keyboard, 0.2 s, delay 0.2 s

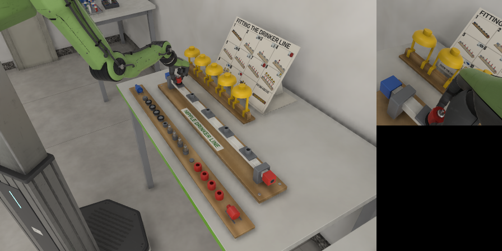R -89 686 1173, -9 99 10, 74 0 67, 11, tips 15 29 124, 15 65 125, 7 45 63, -10 43 56. Base. Camera 786, -4 63 77, 100 7 0

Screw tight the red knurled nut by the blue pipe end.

> s1 i4 e5 j2 x11 thumb 2 1 0
